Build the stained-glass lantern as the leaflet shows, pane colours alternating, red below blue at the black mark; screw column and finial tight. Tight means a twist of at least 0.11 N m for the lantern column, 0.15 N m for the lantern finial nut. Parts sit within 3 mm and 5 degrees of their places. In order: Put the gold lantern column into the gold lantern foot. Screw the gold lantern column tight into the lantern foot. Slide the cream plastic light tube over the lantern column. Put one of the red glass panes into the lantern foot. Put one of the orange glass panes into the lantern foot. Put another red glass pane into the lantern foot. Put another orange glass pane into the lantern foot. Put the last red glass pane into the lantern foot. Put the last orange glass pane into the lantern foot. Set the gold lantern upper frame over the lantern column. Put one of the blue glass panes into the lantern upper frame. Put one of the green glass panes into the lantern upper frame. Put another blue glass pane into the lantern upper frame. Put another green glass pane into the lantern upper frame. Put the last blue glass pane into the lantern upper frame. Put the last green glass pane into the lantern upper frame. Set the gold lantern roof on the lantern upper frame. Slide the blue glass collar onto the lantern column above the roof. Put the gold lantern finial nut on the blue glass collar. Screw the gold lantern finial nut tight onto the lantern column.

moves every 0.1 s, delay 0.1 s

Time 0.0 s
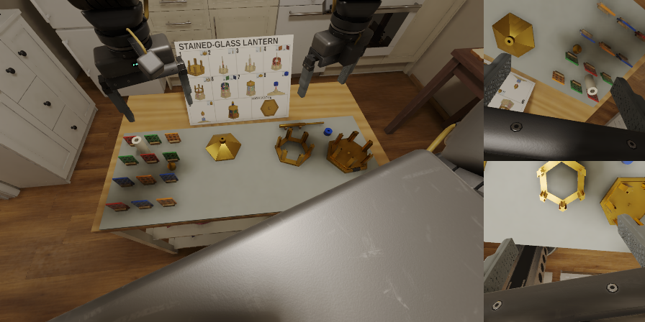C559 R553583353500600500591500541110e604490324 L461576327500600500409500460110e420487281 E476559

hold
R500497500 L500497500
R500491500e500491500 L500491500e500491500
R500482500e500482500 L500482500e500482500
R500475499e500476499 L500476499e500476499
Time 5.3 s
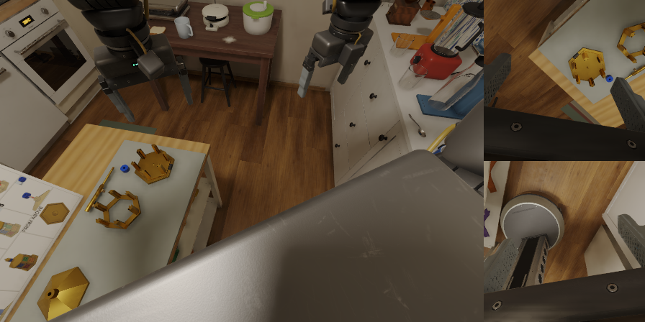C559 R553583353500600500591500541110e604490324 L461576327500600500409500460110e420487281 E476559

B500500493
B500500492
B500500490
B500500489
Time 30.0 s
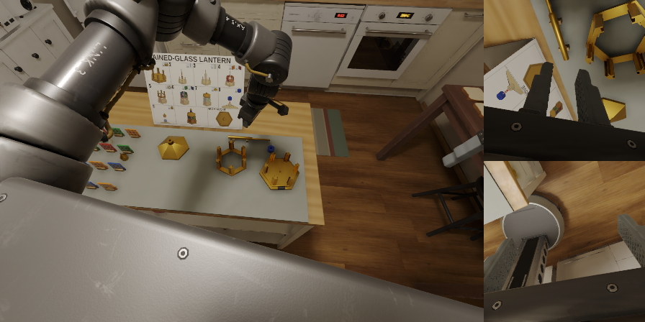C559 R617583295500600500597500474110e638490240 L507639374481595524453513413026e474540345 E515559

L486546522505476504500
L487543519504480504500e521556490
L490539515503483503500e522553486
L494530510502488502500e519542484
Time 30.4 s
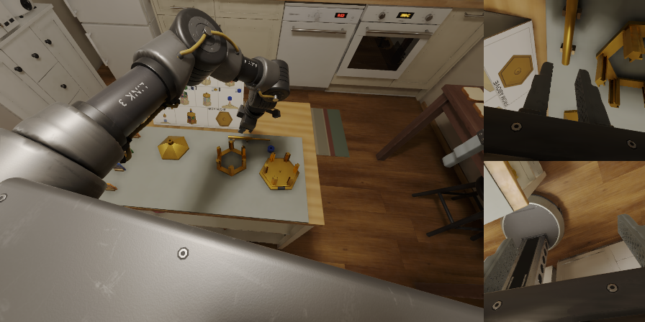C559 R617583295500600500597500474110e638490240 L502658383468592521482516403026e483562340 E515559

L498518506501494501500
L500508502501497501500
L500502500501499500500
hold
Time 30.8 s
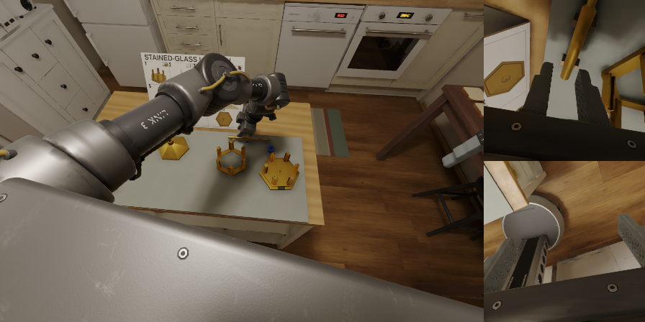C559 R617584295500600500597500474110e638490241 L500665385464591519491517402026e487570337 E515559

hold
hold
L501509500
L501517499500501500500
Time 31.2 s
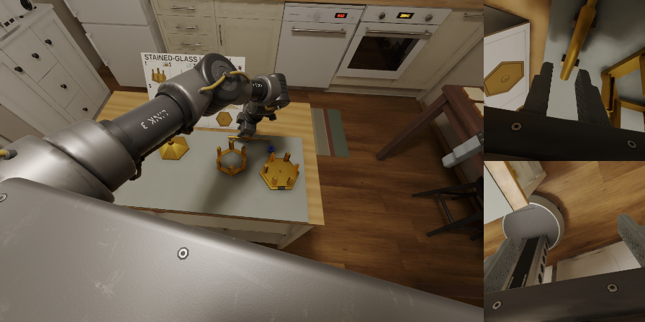C559 R617584295500600500597500474110e638490241 L501665385464591519491517402026e488570336 E515559

L501522499e508527487
L499520500
L499516499
L500508500
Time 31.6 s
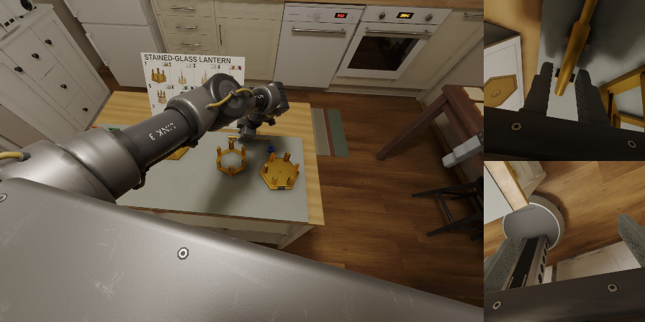C559 R617584295500600500597500474110e638490240 L501674384464591519490517402026e491580331 E515559

L500503500
hold
hold
L500500500500500500474
hold
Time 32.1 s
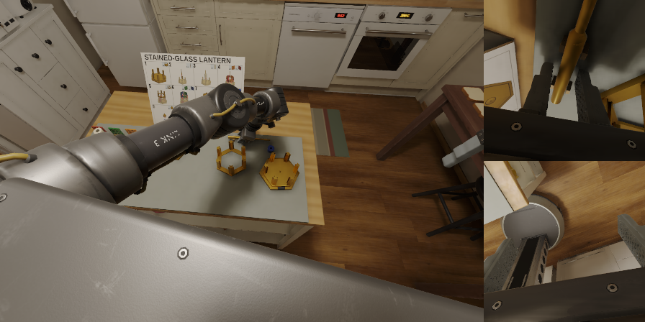C559 R617584295500600500597500474110e638490241 L501675384464591520490517402026e491581330 E515559

L500500500
hold
hold
hold
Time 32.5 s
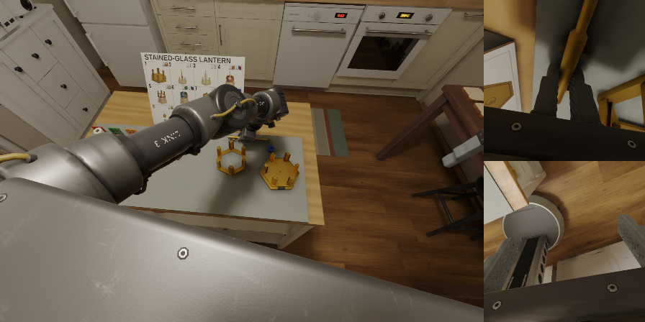C559 R617584295500600500597500474110e638490241 L501675384464591520490517402013e492581330 E515559

L499491500
L500481499500499499500
L504472495499497493500e464465531
L510468489497495486500e450463535
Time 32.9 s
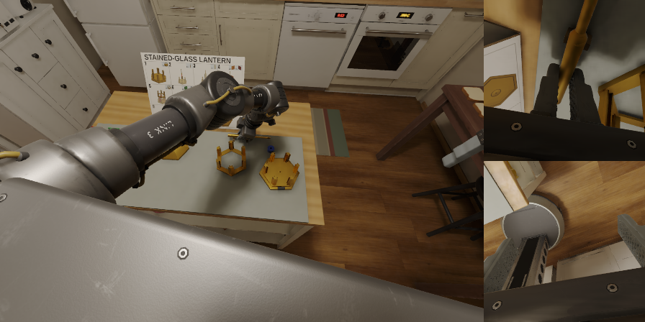C559 R617584295500600500597500474110e638490240 L501669383467593519492517402013e484573337 E515559

L516464484497493479500
L523464477497491473500
L528466472498490468500
L530469470499489467500
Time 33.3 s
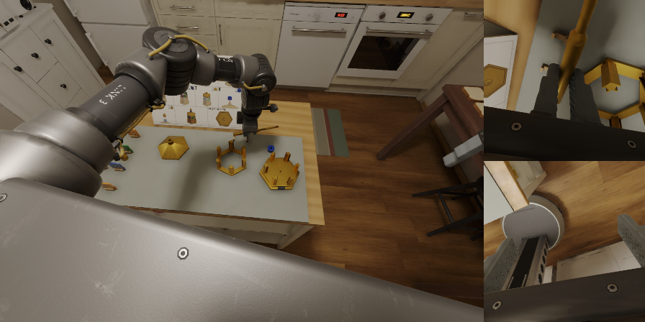C559 R617583295500600500597500474110e638490240 L510655375500599514509514401013e458561349 E515559

L530473470501489467500
L531475470503489466500
L531476469504489466500
L531477468506489466500
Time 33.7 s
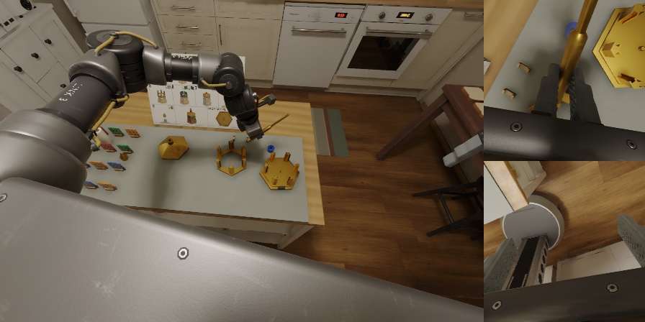C559 R617583295500600500597500474110e638490240 L524642361546585523532508406013e434566349 E515559

L532479467508490466500
L532481466509490467500
L531486465509490470500e479575465
L527496469509491475500e489589451
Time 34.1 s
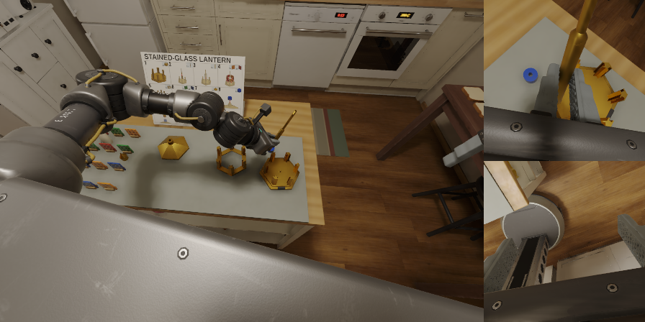C559 R617583295500600500597500474110e638490240 L536636349571559538545503411013e422588341 E515559

L521508474509492479500e498591440
L511524485507493485500
L504537493505495491500
L501540498
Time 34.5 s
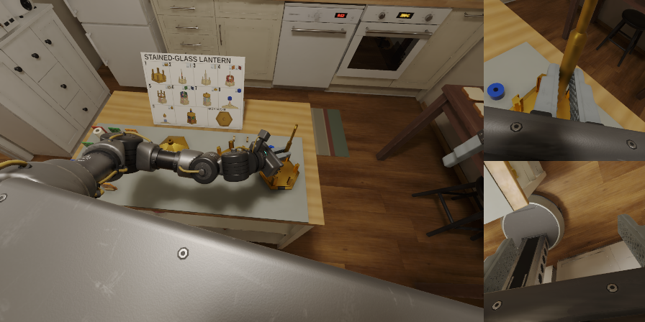C559 R617583295500600500597500474110e638490241 L542643343578539549554500416013e422616322 E515559

L500537498
L500528499
L500518499
L500508499
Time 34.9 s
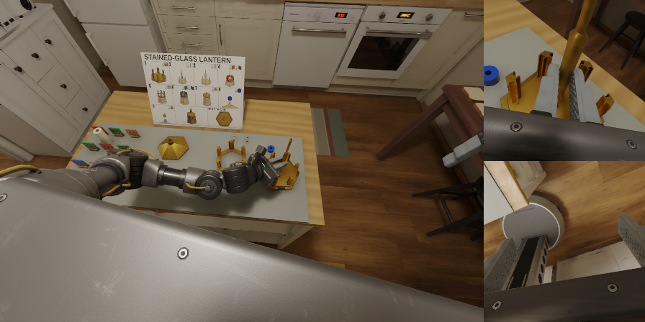C559 R617583295500600500597500474110e638490240 L542656342578538550554500416013e424621316 E515559

hold
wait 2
L499501499
L500503499501500499500
L500505499
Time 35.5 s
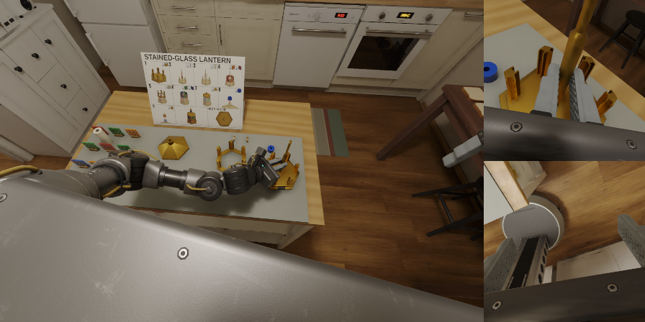C559 R617583295500600500597500474110e638490240 L542656342578538550554500416013e424621316 E515559

L500505498
L500505499
L500505500
L500504500
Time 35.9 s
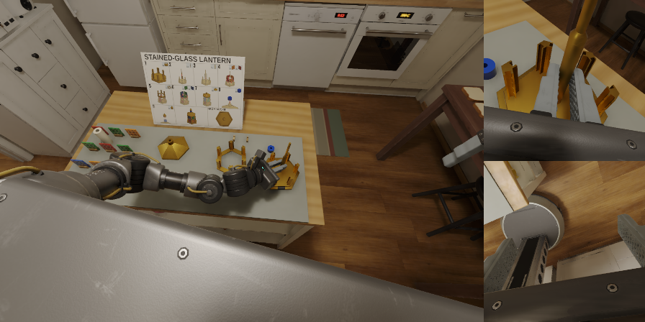C559 R617583295500600500597500474110e638490240 L542659342578537550554500416013e424622315 E515559

L500500500
hold
hold
hold
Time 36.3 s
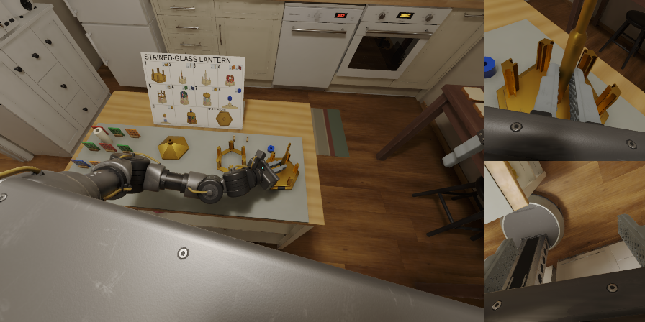C559 R617583295500600500597500474110e638490241 L542659342578537550554500416013e424622315 E515559

hold
hold
L500500500500500500523
hold
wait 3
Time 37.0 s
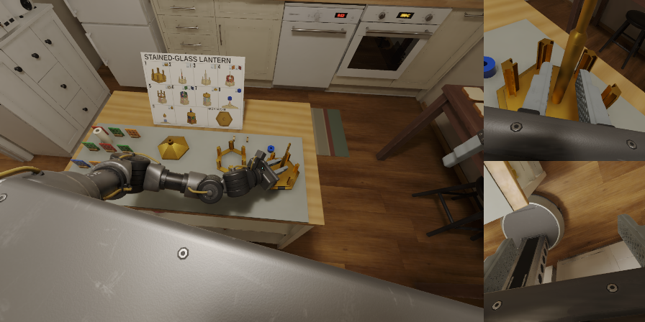C559 R617583295500600500597500474110e638490240 L542659342578537550554500416036e424622315 E515559

L500497500497499504500
L501492500493499509500
L501488501490498514500
L500487500488496517500
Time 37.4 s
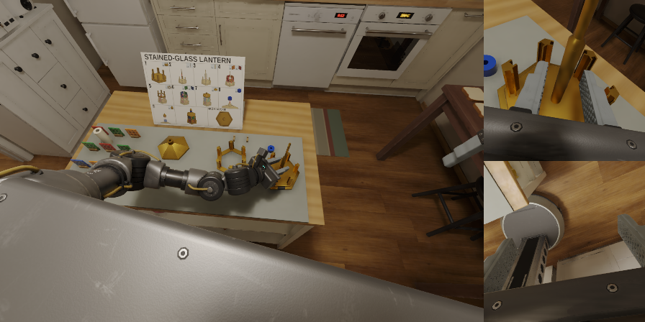C559 R617583295500600500597500474110e638490241 L542656342573549548555499417036e426618320 E515559

L500487500489494516500e520482522
L499489500491493512500e523490514
L499492500493493509500e524500503
L499493500493494509500e530507496
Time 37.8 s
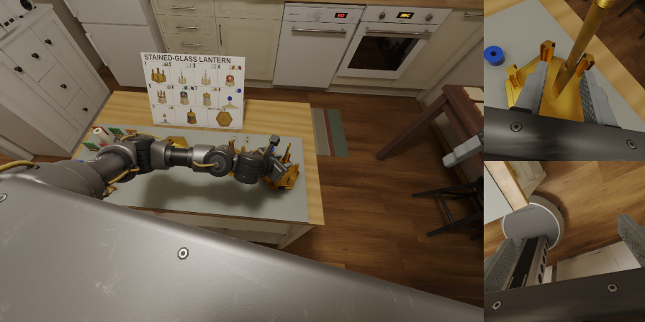C559 R617583295500600500597500474110e638490240 L542652342559566546562499421036e434614325 E515559

L500493500493494509500e539507494
L499494500493493508500e545506494
L500496500494494507500e543502496
L501496500495494505500e538494501
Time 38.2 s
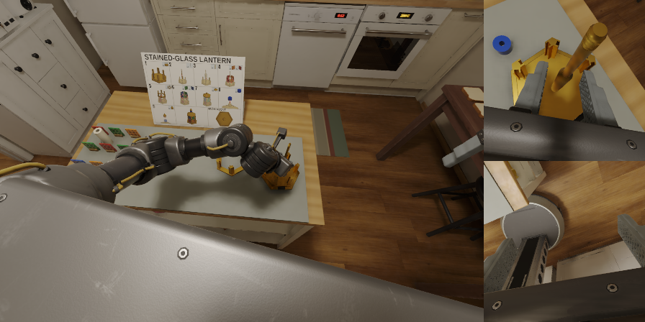C559 R617583295500600500597500474110e638490240 L541649342548575545568500427036e449616323 E515559

L509493495495496503500e531463528
L503496497495496504500e524428551
L494500504495494506500e519428545
L491501505495493506500e517453524
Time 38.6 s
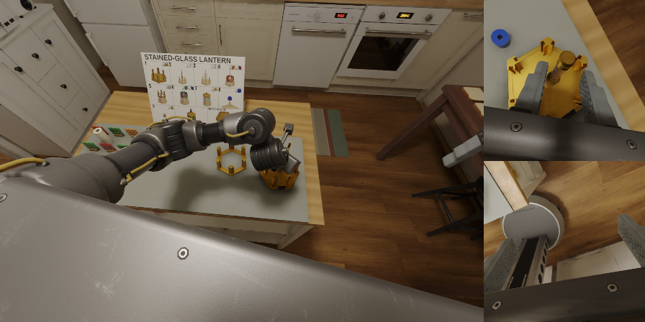C559 R617583295500600500597500474110e638490241 L543647341541580543573499431036e459595338 E515559

L497498501495494505500e518470512
L499496499495495504500e518472508
L499496499495495504500e517471508
L499496500495495504500e516473506
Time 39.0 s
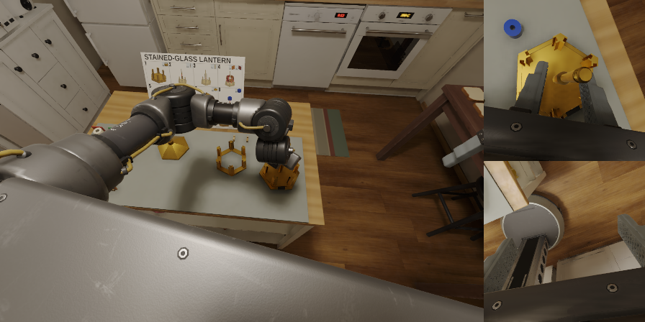C559 R617583295500600500597500474110e638490241 L541646342533585541578499438036e466583342 E515559

L499495500493492505500e520469504
L499492499486481508500e532453502
L498490498479471511500e539446498
L499491498476465510500e532449496
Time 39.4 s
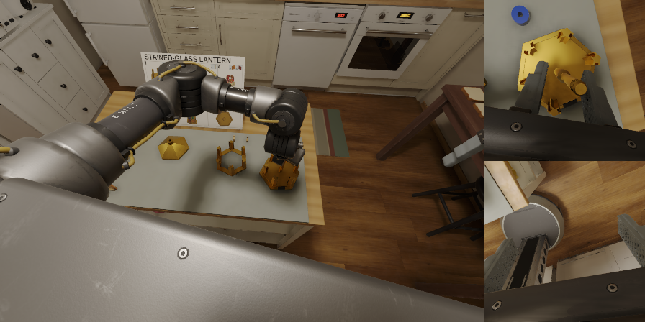C559 R617583295500600500597500474110e638490240 L541644341514595529592499460036e478566342 E515559

L500493498477465507500e522461495
L500495499480468503500e513472497
Re500499501 L499497500483468500500e505479499
L499499500490462499500e504482499
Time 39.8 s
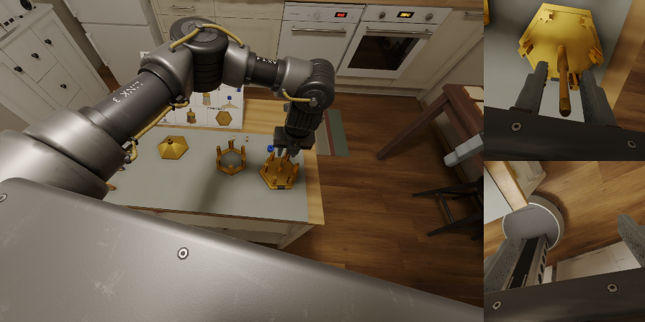C559 R617582295500600500597500474110e637489240 L540640341500600506600500502036e483552341 E515559

L499502500497456499500e504483499
L500504498500453500500e503494499
L500503499500453500500e501498500
L500504500500453500500
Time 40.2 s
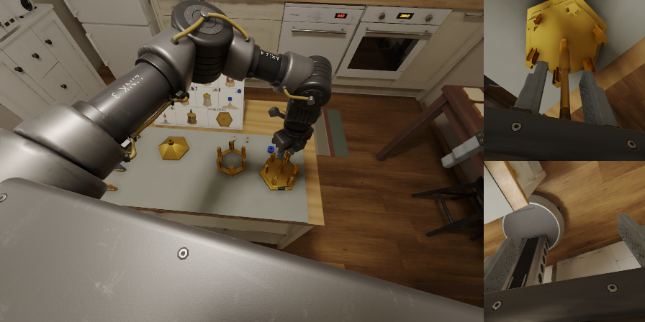C559 R617584295500600500597500474110e638490241 L541643341500600500580500561036e485549341 E515559

L500503501500452500500e501505500
L499504500500452500500e501502499
L499504500500452500500e501501500
L500504499500453500500e501503500
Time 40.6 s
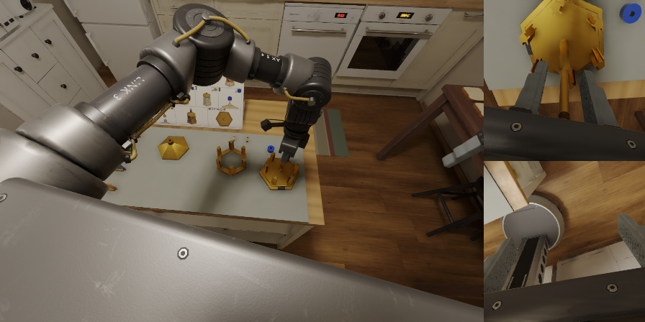C559 R617584295500600500597500474110e638490240 L541644341500600500523500597036e485551340 E515559

L500504499500453500488e500505500
L500503500500453500500e501502500
L499503500500452500500
L500502500500452499500
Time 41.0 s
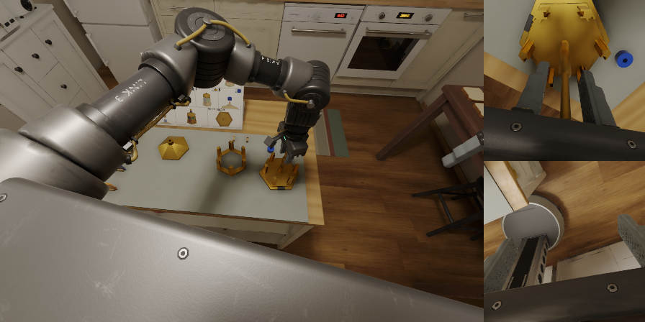C559 R617583295500600500597500474110e638490240 L540646341499600500457500590024e485552340 E515559

L500501500500458499500e497510502
L500501500500475500500
L500500500
L500500500500499500500
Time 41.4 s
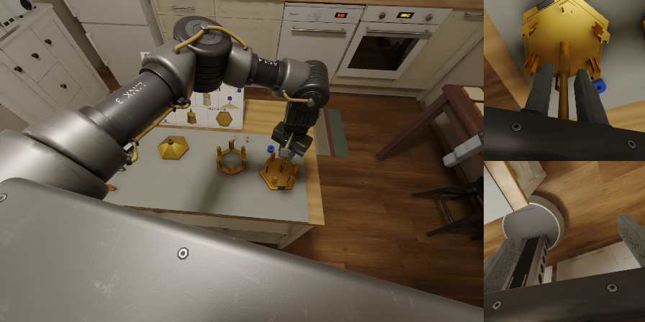C559 R617583295500600500597500474110e638490240 L541646341500600500420500560024e484555340 E515559

hold
L500500500500500500476
hold
hold
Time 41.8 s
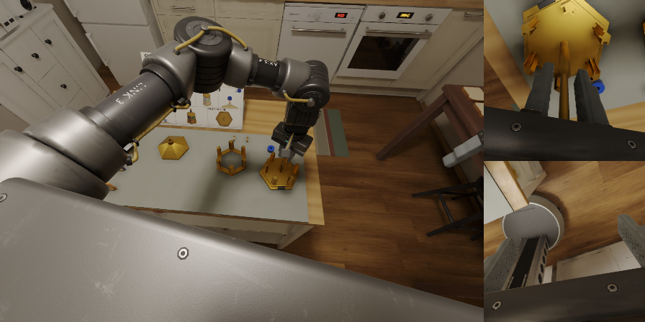C559 R617583295500600500597500474110e638490240 L541646341500600500420500560022e484555340 E515559

hold
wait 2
L500500500500501500500
L500500500500515500500
L500500500500536500500
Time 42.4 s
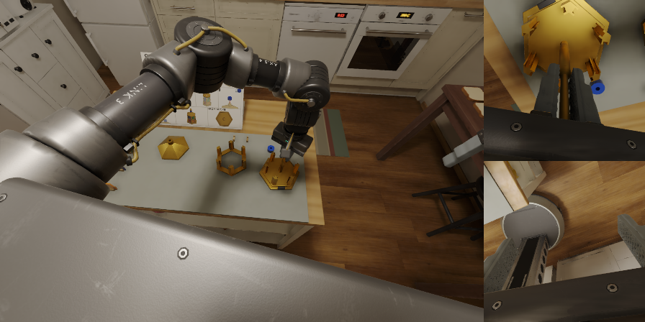C559 R617583295500600500597500474110e638490240 L541646341500600500422500562013e485555340 E515559

L500500500500550500500
L499500500500554500500e503484497
L499500500500554500500
L500500500500554500500
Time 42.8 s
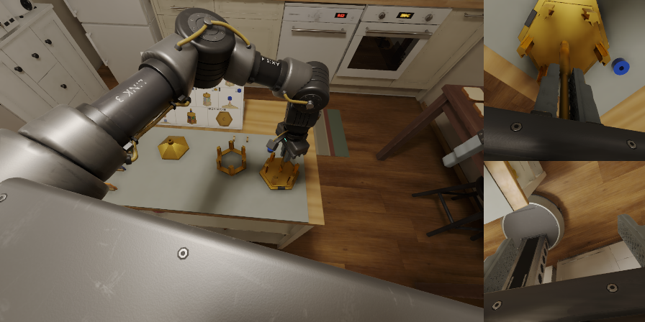C559 R617584295500600500597500474110e638490241 L541646341500600500480500598013e486550340 E515559

L500500500501553500500
L500500500501554500500e507482496
L500500500500554500500
L500500500500554500500e504493497
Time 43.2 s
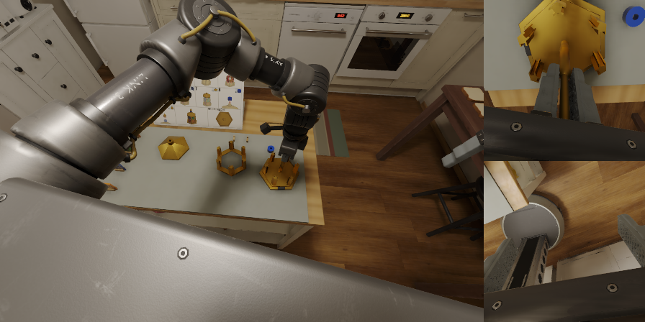C559 R617584295500600500597500474110e638490241 L541647341500600500554500584013e489544338 E515559

L500500500500554500500e500500500
L500500500500554500500e500502500
L500500500500554500500e500501500
L500500500500554500500e500501500
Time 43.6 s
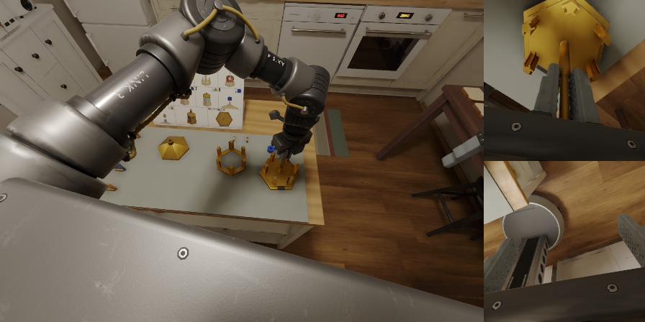C559 R617584295500600500597500474110e638490241 L541647341500600500597500523013e489544338 E515559

L500500500500555500500e500500500
L500500500500554500500e499500501
L500500500500553500500e499500501
L500500500500553500500e500499500
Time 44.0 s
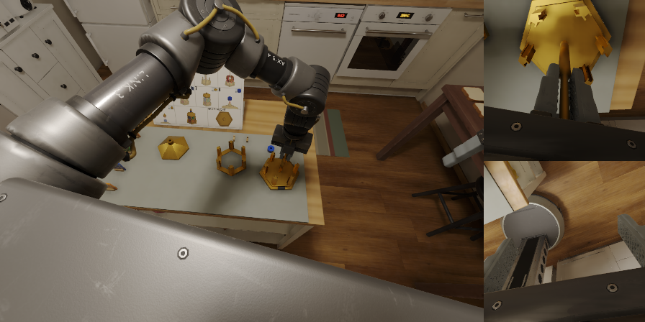C559 R617584295500600500597500474110e638490241 L541647341500600500585500448013e489544338 E515559

L500500500500554500500e500500500
L500500500500555500500e500500500
L500500500500554500500e500499500
L500500500500554500500e500499500
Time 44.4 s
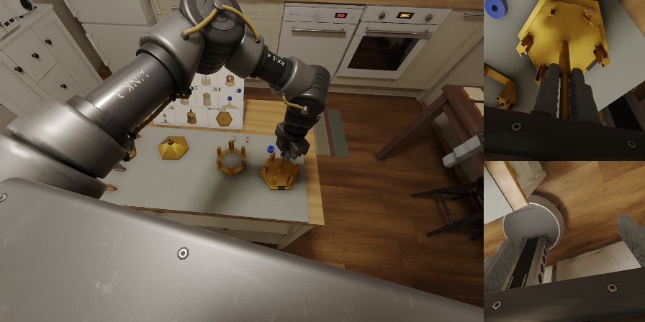C559 R617583295500600500597500474110e638490240 L541646341500600500516500401013e489543338 E515559

L500500500500555500500e500500500
L500500500500555500500e500501500
L500500500500554500500e499501501
L500500500500554500500e500499500
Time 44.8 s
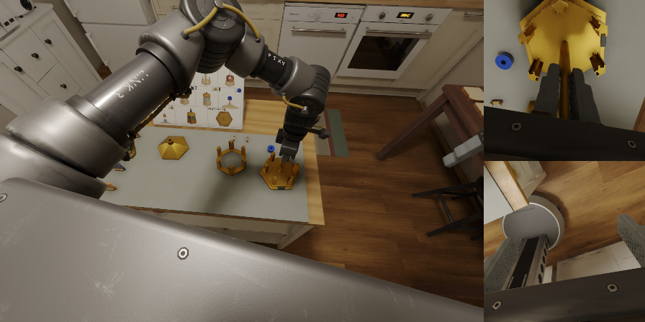C559 R617583295500600500597500474110e638490241 L541647341500600500441500419013e489543338 E515559

L500500500500554500500e500500500
L500500500500553500500
L500500500500539500500
L499500500500518500500
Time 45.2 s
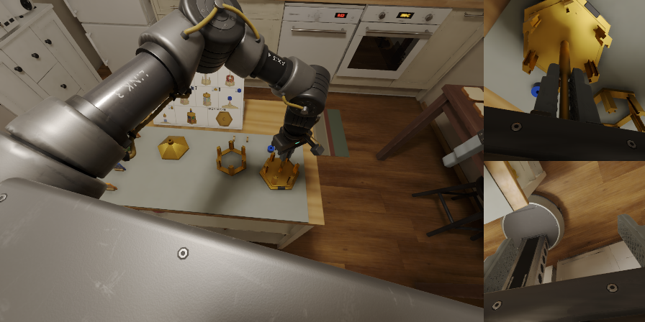C559 R617583295500600500597500474110e638490240 L541646341500600500404500471013e490541337 E515559

hold
hold
hold
hold
L500500500500478500515
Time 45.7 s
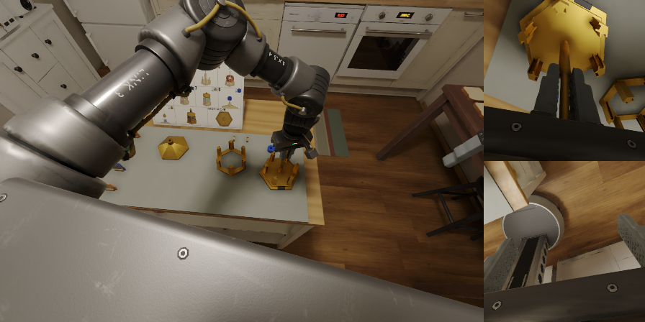C559 R617583295500600500597500474110e638490240 L540646341500600500402500479013e489541337 E515559

L500500500500455500509
L500500500500444500500
L500500500500443500500
L500500499500444500500
